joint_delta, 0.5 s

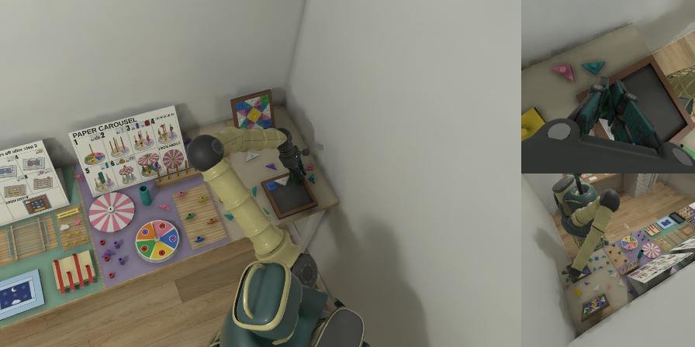R joints 129 4 -70 123 25 -44 87, 256 -689 863, -50 -7 -86, -14 99 0, 10. Torso joints 480. Base. Camera 63 311 2452, 18 -49 -85, -87 -49 10

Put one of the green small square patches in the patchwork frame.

R495505507500505508502490 B500500500
